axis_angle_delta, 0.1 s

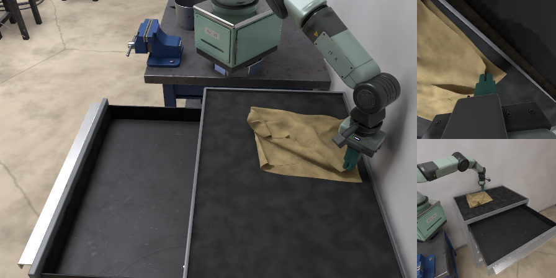R 629 -227 139, 0 0 -100, 100 9 0, 2. Camera 885 -938 850, -55 48 -68, 67 75 0

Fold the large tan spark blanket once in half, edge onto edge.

position: 0.5 -0.3 -0.6; rotation: 0.75 -0.67 0.00 1.5; gripper: 0.1
